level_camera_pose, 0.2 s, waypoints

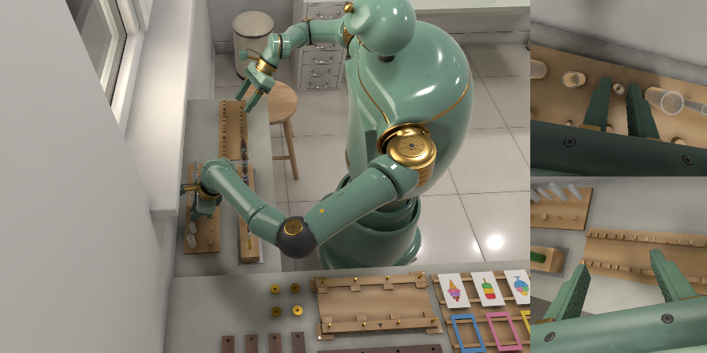R -70 933 969, -54 75 -38, -41 16 90, 66. L -207 1034 612, -42 91 -3, -8 0 100, 19. Base. Camera 1809, 0 81 58, 100 0 0
R483733492446575462459516590066 L448759403458591497492500600019 B500500500

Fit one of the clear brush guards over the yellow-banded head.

L447760403458591497492500600019
